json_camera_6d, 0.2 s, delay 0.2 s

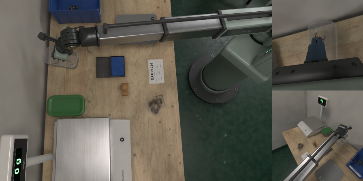R -374 -165 985, -57 14 81, 5 -98 21, 1. Camera 1035, 1 -21 -98
{"arm": {"position": [-0.374, -0.165, 0.985], "rotation": [-0.819, -0.161, -0.550, 0.051, -0.976, 0.210], "gripper": 0.001}}

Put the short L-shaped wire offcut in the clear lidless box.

{"arm": {"position": [-0.379, -0.169, 0.990], "rotation": [-0.825, -0.162, -0.542, 0.054, -0.976, 0.209], "gripper": 0.000}}
